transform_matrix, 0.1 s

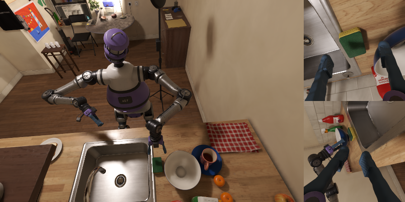R 432 -139 199, 63 63 -44, -52 -8 -85, 22. L 622 236 116, 34 2 -94, 1 100 2, 88. Camera 925 240 1004, -63 -1 -78, 6 100 -6
right matrix: 0.576 -0.515 0.634 0.432 -0.769 -0.078 0.635 -0.139 -0.278 -0.853 -0.441 0.199; gripper: 0.022
left matrix: -0.940 0.013 0.342 0.622 0.021 1.000 0.017 0.236 -0.342 0.023 -0.939 0.116; gripper: 0.088

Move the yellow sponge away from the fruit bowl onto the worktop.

right matrix: 0.577 -0.515 0.634 0.432 -0.768 -0.078 0.636 -0.138 -0.278 -0.854 -0.440 0.199
left matrix: -0.938 -0.006 0.348 0.642 -0.002 1.000 0.012 0.230 -0.348 0.010 -0.938 0.094
